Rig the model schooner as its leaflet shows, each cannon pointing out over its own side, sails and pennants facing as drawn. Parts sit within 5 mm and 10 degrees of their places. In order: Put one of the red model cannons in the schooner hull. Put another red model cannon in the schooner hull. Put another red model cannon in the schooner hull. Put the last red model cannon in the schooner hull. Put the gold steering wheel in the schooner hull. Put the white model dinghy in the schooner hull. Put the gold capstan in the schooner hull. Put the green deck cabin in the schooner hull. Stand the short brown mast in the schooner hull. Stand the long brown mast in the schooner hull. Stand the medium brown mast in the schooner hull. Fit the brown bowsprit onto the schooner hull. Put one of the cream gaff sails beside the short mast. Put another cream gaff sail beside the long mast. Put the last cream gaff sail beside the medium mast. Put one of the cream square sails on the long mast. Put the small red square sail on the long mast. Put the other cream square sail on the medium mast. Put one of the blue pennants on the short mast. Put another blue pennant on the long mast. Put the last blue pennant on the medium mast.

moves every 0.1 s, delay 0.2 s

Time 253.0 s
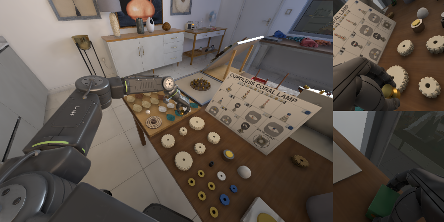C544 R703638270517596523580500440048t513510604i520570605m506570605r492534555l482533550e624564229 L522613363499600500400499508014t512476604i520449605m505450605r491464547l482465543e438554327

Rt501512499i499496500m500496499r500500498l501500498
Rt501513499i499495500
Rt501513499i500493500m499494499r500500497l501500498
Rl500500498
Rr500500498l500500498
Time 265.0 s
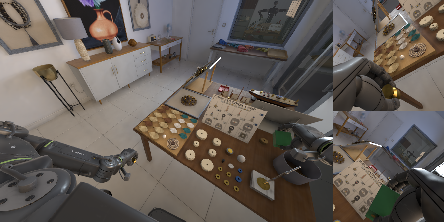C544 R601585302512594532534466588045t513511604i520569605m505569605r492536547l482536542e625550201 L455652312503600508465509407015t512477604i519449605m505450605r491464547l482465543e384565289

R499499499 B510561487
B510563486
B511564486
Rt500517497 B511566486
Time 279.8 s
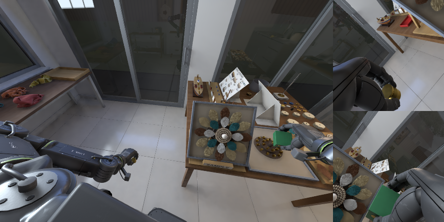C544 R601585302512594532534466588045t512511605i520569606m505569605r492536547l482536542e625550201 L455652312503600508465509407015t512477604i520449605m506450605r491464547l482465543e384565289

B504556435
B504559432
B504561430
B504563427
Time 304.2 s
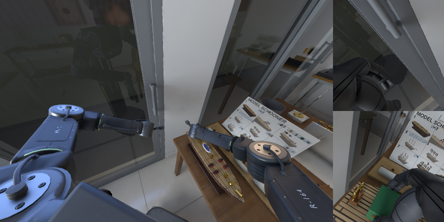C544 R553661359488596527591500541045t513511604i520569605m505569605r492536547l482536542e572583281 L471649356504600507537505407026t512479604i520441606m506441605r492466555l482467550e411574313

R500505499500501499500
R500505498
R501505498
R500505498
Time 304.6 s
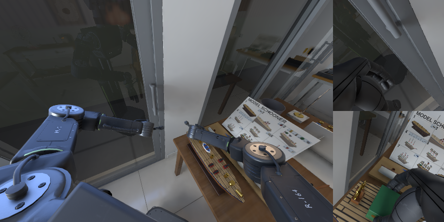C544 R552663359490596527592499540045t513511604i520569605m505569605r492536547l482536542e570585281 L471649356504600507537505407026t512479604i520441606m506441605r492466555l482467550e411574313

R501504499
R501504499
hold
R500501498
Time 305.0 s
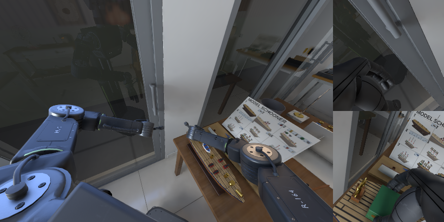C544 R552665359490596527592498540045t513511604i520569605m505569605r492536547l482536542e568586281 L471649356504600507537505407026t512479604i520441606m506441605r492466555l482467550e411574313

hold
hold
Rt501509499i500496499m500496499 L500487498
Rt499500500i500499500m500499500 L500473498
Rt500499500i500501500m500501500 L499454498e492471502
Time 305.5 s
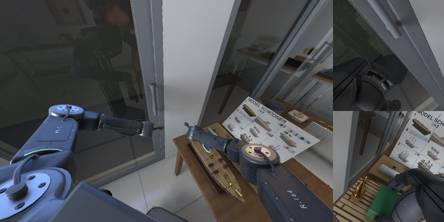C544 R552666359490596527592498540045t513511604i520569605m505569605r492536547l482536542e568587281 L471649356504600507537505407026t512479604i520441606m506441605r492466555l482467550e411574313

R500498498t500498500i500501500m500502500 L499443499e495453506
R500490498t500498500i500502500m500502500 L500435499
R501481497t500497500i500503500m500503500 L502432499
R503476495500501500500t500495500i500504500m500504500r500499503l500499503 L502430498e502435500
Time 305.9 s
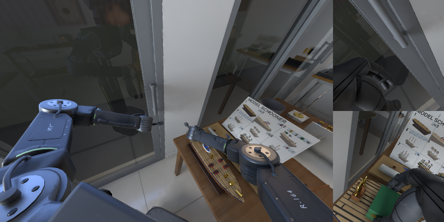C544 R552666359490596527592498540049t513509604i520571605m505571605r492536547l482536542e568587281 L471636356505600508537506407026t512479604i519441606m506441605r492466555l482467550e409565314

R508475493499502500500m500502500 L501429499e501433495
R517477488498505499500t500498500i500501500r500498506 L499429498e501440490
R528478483496508498500l501498504 L499430497e499446485
R540481478495510498500i500499500r500500503l500499503e531483493 L499431497e499451483
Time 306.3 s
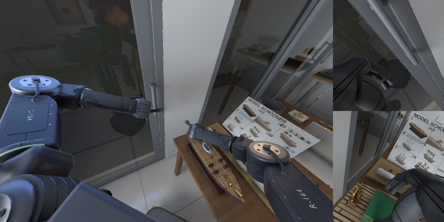C544 R553659358491596527592498539057t513505604i520575605m505575605r492535549l481535545e573583281 L471613356505600508537506407026t512479604i519441606m506441605r492466555l482467550e408545314

R549483477494510498500r500500502l500500502e532479492 L499434498e501456482
R557487478494510498500r500500502l500500501e531477491 L500444499e501464484
R560491480494510499500l501499502e529482489 L501457499e503473488
R561497481494509499500e527489487 L501474499e503483493
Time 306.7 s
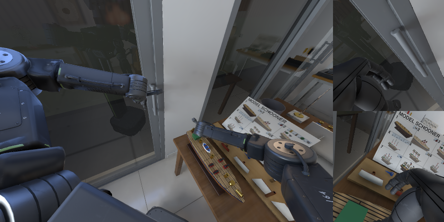C544 R565652352495597523596498529057t513504604i520574605m505574605r492534554l482533548e583577279 L471590356505600508537506407026t512479604i519441606m506441605r492466555l482467550e407528308

R558502483495508499500e523495486
R548505485496506498500
R536505489498505499500
R521503493
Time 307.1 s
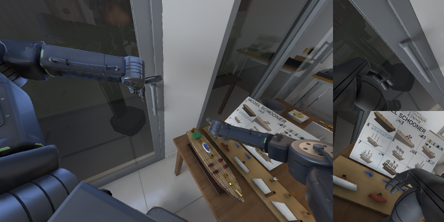C544 R585651346499599517598498519057t513504604i520574605m505574605r492534555l482533550e593572275 L471579356504600508537505407026t512479604i519441606m506441605r492466555l482467550e407521305

R510501496
hold
hold
hold
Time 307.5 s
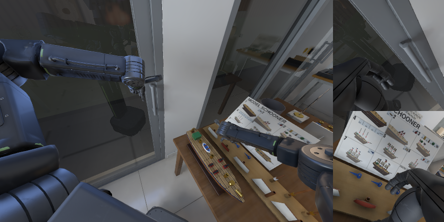C544 R594653343500599515599498515057t513504604i520574605m505574605r492534555l482532550e596572272 L471579356504600507537505407026t512479604i519441606m506441605r492466555l482467550e407521304

hold
hold
L501499498
R499500499
hold
L500499498
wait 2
Ri500501500m500499500
Rt500496501i498505501m499489497
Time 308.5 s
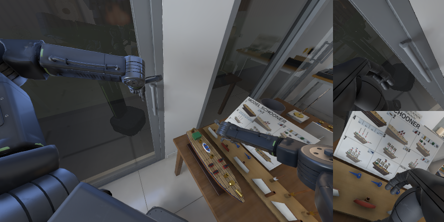C544 R594653343500599515599497515057t513504604i520574605m505574605r492534555l482532550e596572272 L471579356504600507537505407026t512479604i519441606m506441605r492466555l482467550e407521304

Rt500491500i496510500m499472484
Rt500488499i494512499m499467469
Rt500489498i494509498m500478465
Ri498505499m501490477
Ri498501499m501497489
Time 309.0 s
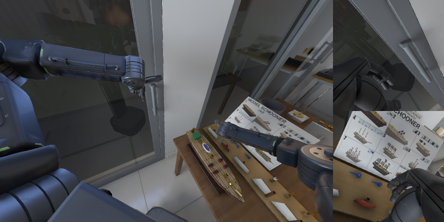C544 R594653343500599515599497515057t513496605i516584605m504546588r492534555l482532550e596572272 L471579356504600507537505407026t512479604i519441606m506441605r492466555l482467550e407521304

Rm501499495
hold
Ri500503499m500500498
hold
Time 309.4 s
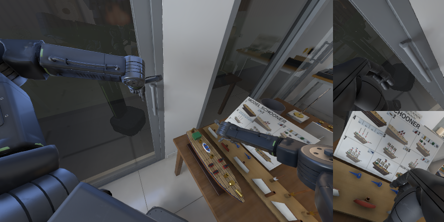C544 R594653343500599515599497515060t513490603i513587605m505537565r492534555l482532550e596572272 L471579356504600507537505407026t512479604i519441606m506441605r492466555l482467550e407521304

hold
hold
B500500498
B501502489
B503504475
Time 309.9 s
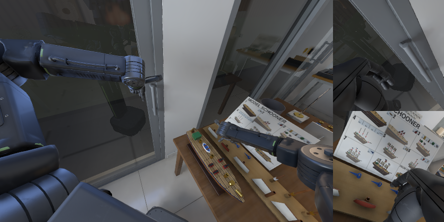C544 R594653343500599515599497515061t513489603i513588604m505537562r492534555l482532550e596572272 L471579356504600507537505407026t512479604i519441606m506441605r492466555l482467550e407521304

B504506461
B505508450
B507510440
B508511432
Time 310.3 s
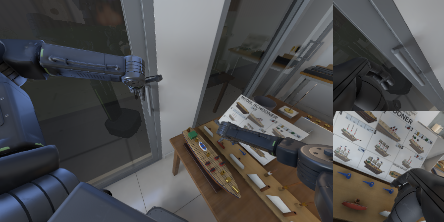C544 R595653343500599515599497515061t513489603i513588604m505537562r492534555l482532550e597572271 L471579356504600508537505407026t512479604i519441606m506441605r492466555l482467550e409521307

B508511428
B507511428
B507511430
B507510435
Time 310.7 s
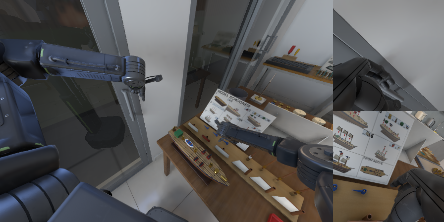C544 R594653343500599515599497515061t513489603i513588604m505537562r492534555l482532550e596572272 L471579356504600507537505407026t512479604i519441606m506441605r492466555l482467550e407521304

B506509444
B505507455
B504505467
B502503481
